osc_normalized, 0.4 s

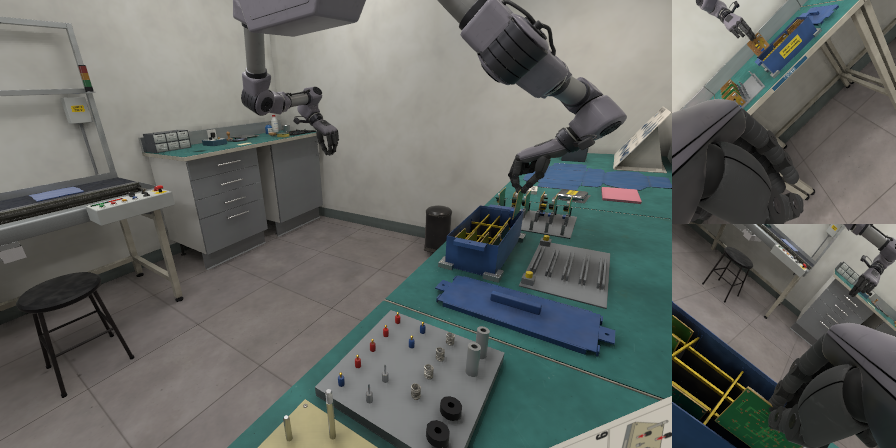R 298 -464 164, -1 16 -99, -10 98 16, 0, tips 15 43 123, 21 54 125, 5 53 124, -12 43 56, -28 40 51. L 408 324 196, 5 -9 -99, 10 99 -9, 8, tips 15 -35 124, 21 -58 125, 5 -58 125, -11 -40 66, -27 -38 59. Base. Camera -670 -659 427, 69 62 -36, 65 -76 -6

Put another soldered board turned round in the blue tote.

[-0.003, -0.015, -0.129, 0.031, 0.007, 0.010, 1.00, 0.000, 0.000, 0.000, -0.006, -0.006, 0.000, 0.000, 0.005, 0.006, 0.000, 0.000, 0.000, 0.000, 0.000, 0.000, 0.000, 0.000, 0.000, 0.000, 0.000, 0.000, 0.83, 0.000, 0.000, 0.000, 0.000, 0.000, 0.000, 0.000, 0.000, 0.000, 0.000, 0.000, 0.000, 0.000, 0.000, 0.000, 0.000, 0.000, 0.000]
